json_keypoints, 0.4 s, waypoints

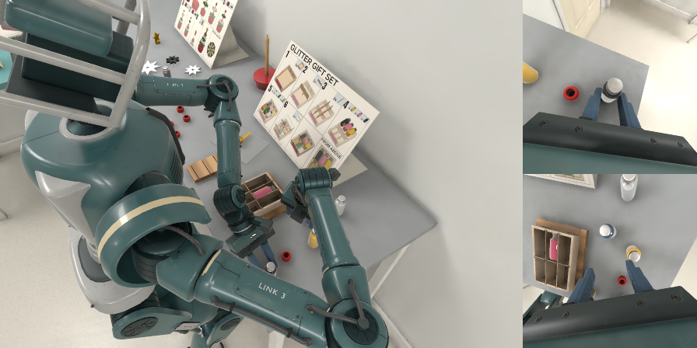R 383 -173 112, 10 19 -98, 44 -89 -13, 56. L 254 -219 39, 12 -65 -75, -98 -18 0, 29. Base. Camera 55 -528 868, 32 54 -78, 86 -51 0
{"right": {"points": [371.5, -196.3, 228.9, 366.2, -139.4, 116.8, 399.8, -206.9, 106.7]}, "left": {"points": [239.1, -141.5, 129.2, 229.3, -223.8, 38.9, 277.8, -214.8, 39.0]}, "base": [0.0, 0.0, 0.000]}

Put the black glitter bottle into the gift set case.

{"right": {"points": [347.0, -244.5, 216.8, 363.7, -176.5, 112.3, 406.1, -239.3, 105.8]}, "left": {"points": [250.3, -133.8, 154.2, 241.3, -210.4, 59.7, 283.8, -199.9, 57.3]}, "base": [-0.1, 0.2, 0.000]}
